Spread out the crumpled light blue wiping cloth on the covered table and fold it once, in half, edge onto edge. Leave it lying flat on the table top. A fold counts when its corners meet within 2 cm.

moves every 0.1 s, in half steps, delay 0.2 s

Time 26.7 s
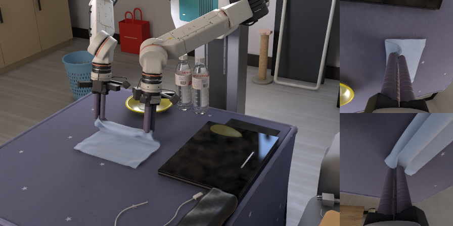C528 R433683593488597480581498441009e440594702 L476683567487597480473477406009e567596629

R495504498494500502500 L496504495
hold
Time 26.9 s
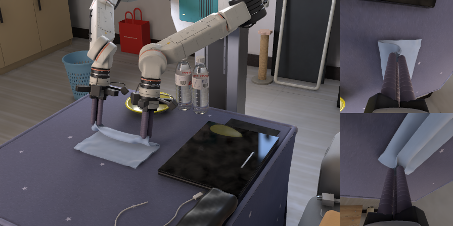C528 R431686590484596475581498441009e440596701 L474686563485595475474471408009e565598629

hold
L501498502
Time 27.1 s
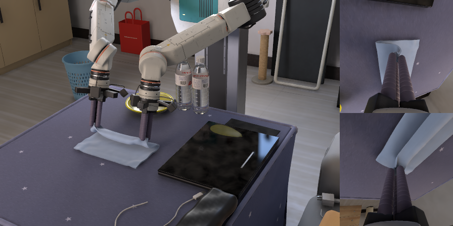C528 R430687589484595473581497441009e440597701 L473687563484595473474470408009e565598629

R500498500 L500498500
R493502492498500501500 L492502490496500501500
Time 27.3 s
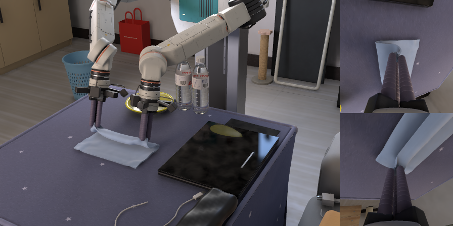C528 R430687589483595473581497441009e440597701 L473687563483595473475469408009e565598629

R487506481497500503500 L486506479494500502500
R484514478495502504500 L485514476494500502500
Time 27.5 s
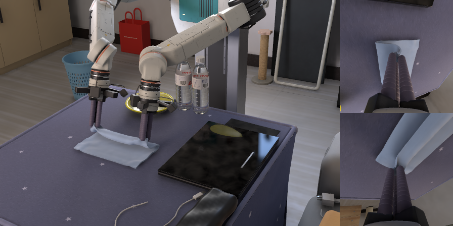C528 R430687589483595473581497441009e440597701 L473687562483595473474470408009e565598629

R486522479495502504500 L488520477495500504500
R491524486 L491524486
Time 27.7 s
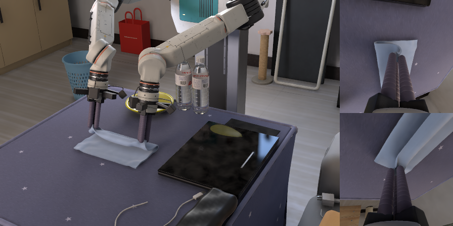C528 R428688586483594472581497441009e444602699 L471688559483594471475467409009e561601630

R497522497498500501510 L496520495498500501510
R499512503498500501509 L498512501498500501509
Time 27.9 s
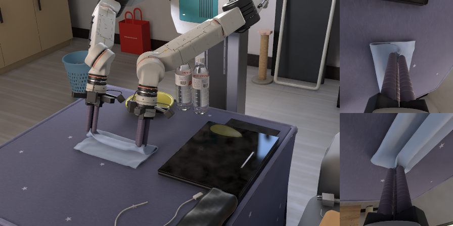C528 R427691583481594471580497441009e446606697 L470691557481594470475466409009e559604631

hold
hold
